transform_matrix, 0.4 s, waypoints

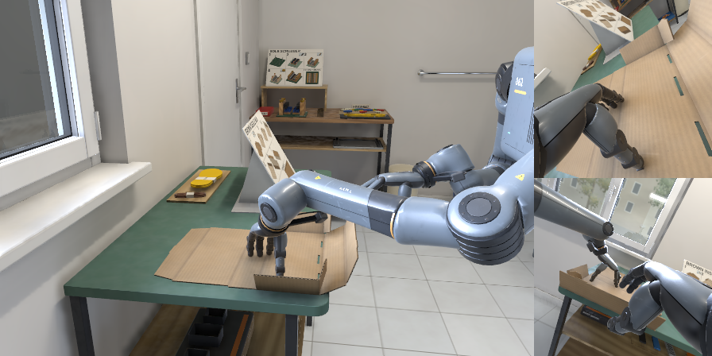R 407 -28 118, 42 31 -85, 90 -1 44, 60, tips 17 8 123, 27 85 124, 6 85 124, -16 85 121. L 644 55 16, 3 -3 -100, -43 90 -4, 96, tips 17 13 121, 29 -106 123, 6 -106 125, -18 -107 121. Base. Camera 514 920 489, 15 -94 -29, -99 -16 -1
right matrix: -0.127 0.897 0.424 0.407 0.952 -0.010 0.306 -0.028 0.279 0.443 -0.852 0.118; gripper: 0.060; thumb: 0.017 0.008 0.123; index: 0.027 0.085 0.124; middle: 0.006 0.085 0.124; ring: -0.016 0.085 0.121
left matrix: -0.901 -0.433 0.026 0.644 -0.434 0.901 -0.032 0.055 -0.010 -0.040 -0.999 0.016; gripper: 0.096; thumb: 0.017 0.013 0.121; index: 0.029 -0.106 0.123; middle: 0.006 -0.106 0.125; ring: -0.018 -0.107 0.121
base: 0.000 0.000 0.000

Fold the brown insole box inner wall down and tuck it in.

right matrix: -0.126 0.898 0.422 0.407 0.952 -0.010 0.307 -0.028 0.280 0.440 -0.853 0.110; gripper: 0.061; middle: 0.006 0.085 0.125
left matrix: -0.902 -0.432 0.018 0.643 -0.433 0.901 -0.033 0.056 -0.002 -0.038 -0.999 0.005; gripper: 0.089; thumb: 0.018 0.007 0.122; middle: 0.006 -0.102 0.125
base: 0.000 0.000 0.001
